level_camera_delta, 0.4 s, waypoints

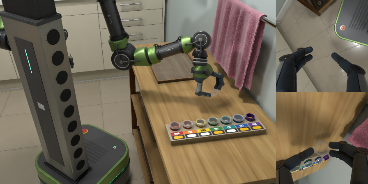R 314 655 963, 53 84 -13, 77 -41 50, 34, tips 0 -27 129, 12 24 130, -12 24 130. L -459 795 1457, 15 94 31, -43 34 -84, 49, tips 0 34 146, 12 -33 147, -12 -33 147. Base. Camera 1482, -1 55 83, 100 3 0

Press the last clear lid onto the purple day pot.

R540503448488468528499t500501500i500500500m500500500 L500500500500500500501t500500500i500500500m500500500 B500500500
